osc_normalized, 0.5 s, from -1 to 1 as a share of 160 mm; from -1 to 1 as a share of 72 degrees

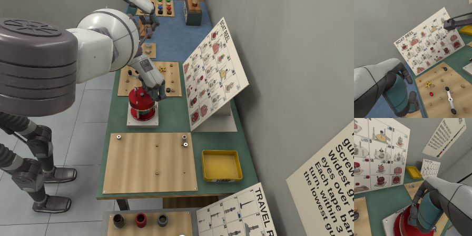R 644 -10 107, 1 0 -100, 60 -80 0, 1, tips 24 43 133, 27 72 134, 9 55 85. L 606 304 189, 0 0 -100, -100 0 0, 13, tips 24 -35 134, 26 -81 135, 9 -54 93. Base. Camera 643 -604 728, 11 62 -78, 99 -7 8

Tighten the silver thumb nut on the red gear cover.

[-0.013, 0.013, -0.002, 0.003, 0.001, -0.402, 1.00, -0.015, -0.117, 0.060, -0.018, 0.099, 0.056, 0.000, 0.001, 0.007, 0.000, 0.000, 0.000, 0.000, 0.000, 0.000, 0.78, 0.000, 0.000, 0.000, 0.000, 0.000, 0.000, 0.000, 0.000, 0.000, 0.000, 0.000, 0.000]
